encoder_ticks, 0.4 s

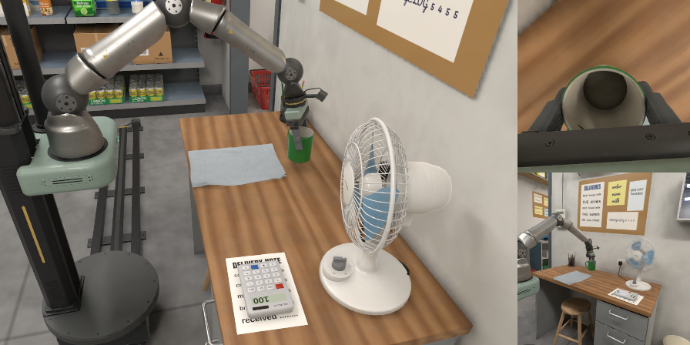R joints -9 50 -23 76 15 43 19, 714 -79 109, 22 -14 -97, -54 -84 0, 79. Torso joints 470. Base. Camera 279 -1102 709, 23 80 -55, 97 -25 4
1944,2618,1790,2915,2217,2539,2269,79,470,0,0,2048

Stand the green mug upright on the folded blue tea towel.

1804,2516,1697,3157,2216,2458,2463,69,471,0,0,2048
